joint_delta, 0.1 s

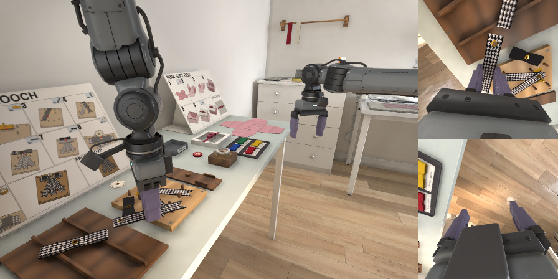R joints 15 -9 -31 78 6 -95 27, 463 12 74, 0 0 -100, 0 -100 0, 94. L joints 11 97 -80 108 -22 -10 20, 139 550 56, -1 0 -100, 97 26 -1, 26. Torso joints 611. Base. Camera -258 500 344, 93 -16 -34, -17 -98 -1

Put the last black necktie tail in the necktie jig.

L509489526493464499422494 B500500500
